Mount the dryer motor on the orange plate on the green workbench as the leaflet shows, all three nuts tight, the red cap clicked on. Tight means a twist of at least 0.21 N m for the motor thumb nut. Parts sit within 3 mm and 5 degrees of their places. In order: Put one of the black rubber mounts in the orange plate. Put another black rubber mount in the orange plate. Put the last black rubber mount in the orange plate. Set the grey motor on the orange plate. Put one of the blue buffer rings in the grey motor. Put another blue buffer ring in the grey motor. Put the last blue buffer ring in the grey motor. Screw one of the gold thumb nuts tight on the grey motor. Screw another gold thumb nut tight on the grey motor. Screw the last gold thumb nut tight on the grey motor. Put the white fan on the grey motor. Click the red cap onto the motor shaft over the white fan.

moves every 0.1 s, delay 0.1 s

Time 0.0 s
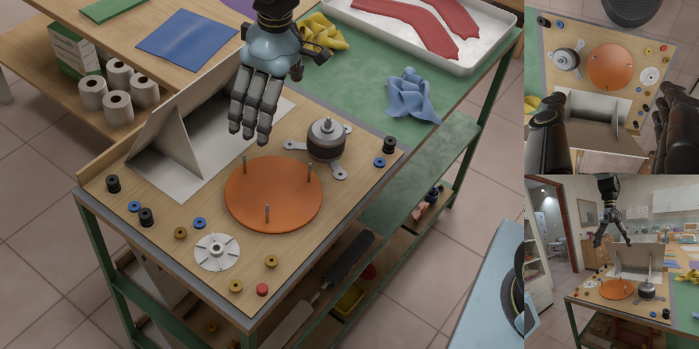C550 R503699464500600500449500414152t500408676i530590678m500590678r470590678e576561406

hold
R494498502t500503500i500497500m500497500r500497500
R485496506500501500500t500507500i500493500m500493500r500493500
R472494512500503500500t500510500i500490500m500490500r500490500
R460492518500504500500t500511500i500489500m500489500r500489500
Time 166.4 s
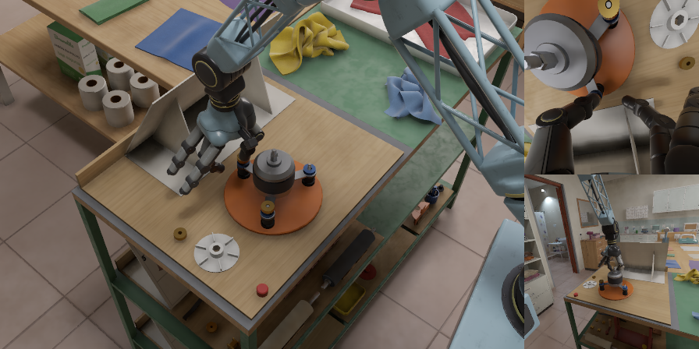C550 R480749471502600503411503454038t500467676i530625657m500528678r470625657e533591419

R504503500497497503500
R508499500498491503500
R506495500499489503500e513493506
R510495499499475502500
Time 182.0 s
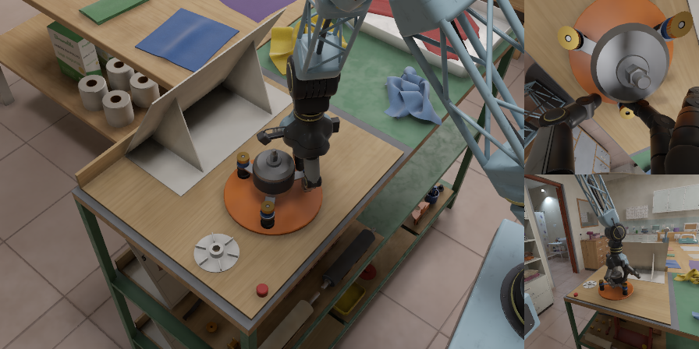C550 R520752465500600500478500598033t500470676i530624658m500527678r470625657e535583408

R516499516m500503501
R522499508
R522499500
R517500490m500494499
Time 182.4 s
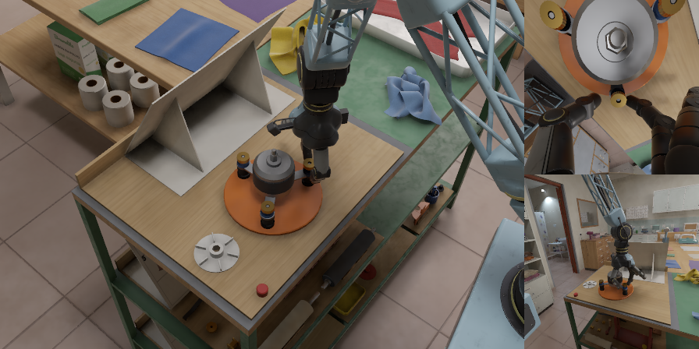C550 R526752470500600500478500598041t500470676i530624658m500534679r470625657e538583412

R513500487m500492498
R504500504m500491498
R496500527m500490498
R491500541m500493498
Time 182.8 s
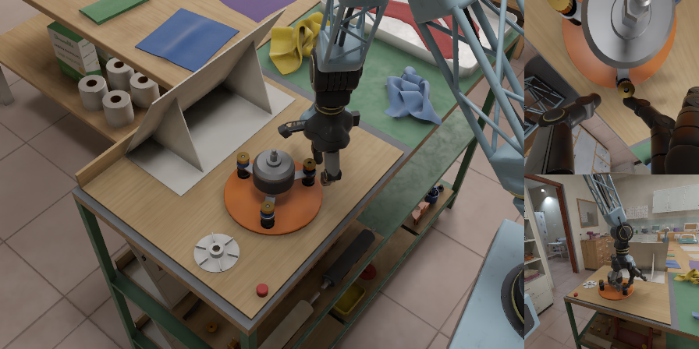C550 R530752470500600500478500598035t500469676i530624658m500528678r470625657e541581413

R492501539m500499500
R495500514m500503501
R494500491
R488501481
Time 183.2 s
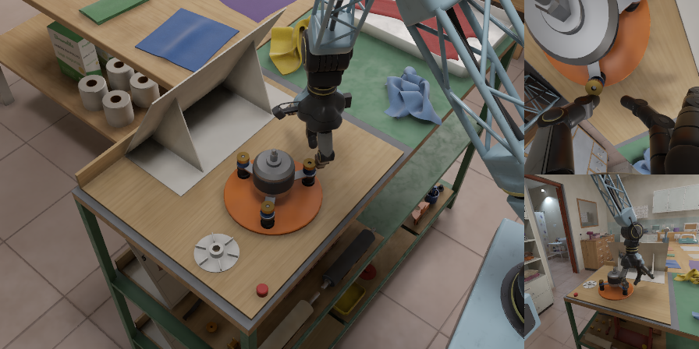C550 R528752481501600499478501598035t500468676i530624658m500527678r470625657e539586418

R481501483t500502500
R477500493
R477499502t500505499e486506491
R480499512t500506499e487508497
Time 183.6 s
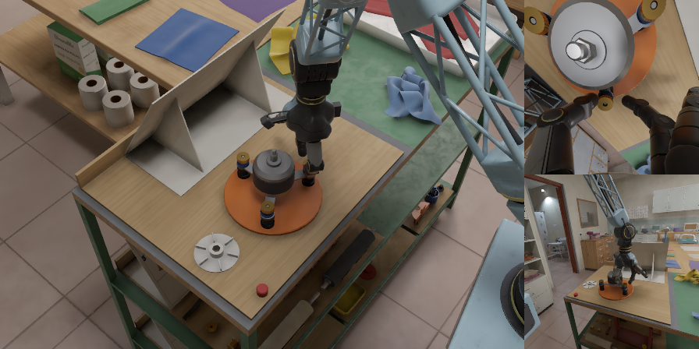C550 R521752475500600500478500598039t500465677i530624658m500528678r470625657e536586414

R485499514t500507499
R496500495t500507498
R505500474t500503499
R505500474t500499500
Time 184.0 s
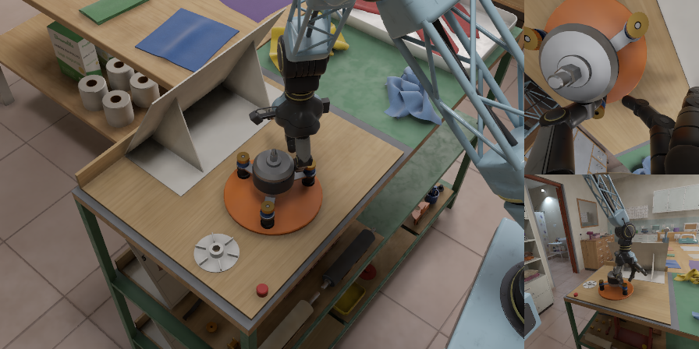C550 R517752476500600499478500598032t500473675i530624658m500528678r470625657e533588413

Rt500497501
hold
R501500500t500498500
hold
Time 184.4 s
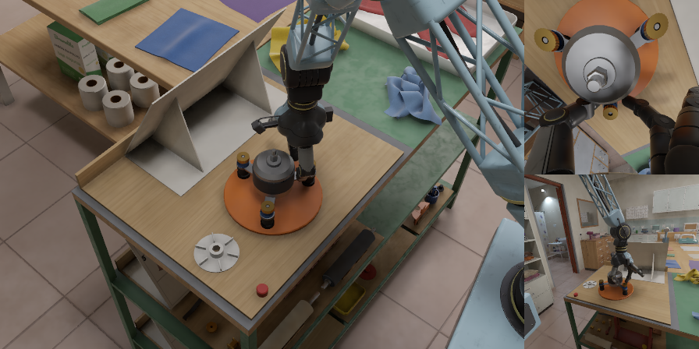C550 R518752472500600500478500598034t500470676i530624658m500528678r470625657e533585411

R500500499t500499500
hold
hold
R505499484
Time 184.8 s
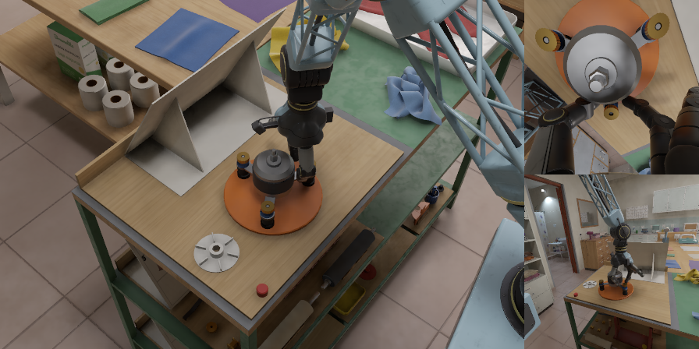C550 R518752471500600500478500598035t500469676i530624658m500528678r470625657e533585411

R509499472
R508499485
R506500508
R510501519
